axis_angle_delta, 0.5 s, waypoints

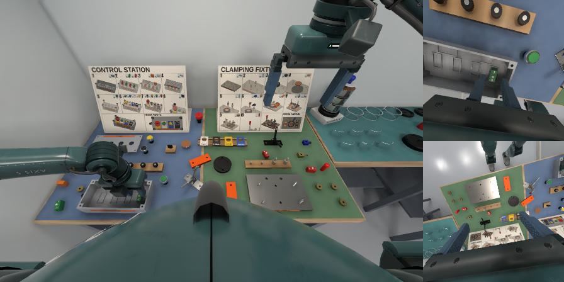R 377 -176 1241, 0 0 -100, 0 100 0, 110. L 308 252 920, 0 0 -100, -1 -100 0, 34. Base. Head 0 50. Camera 106 0 1430, 64 0 -77, 0 -100 0

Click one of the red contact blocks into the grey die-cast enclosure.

right position: 0.0 0.0 0.0
left position: 8.1 -3.6 5.8; rotation: 0.00 0.02 1.00 11.8
base: 0.0 0.0 0.0
head: -0.1 -0.1
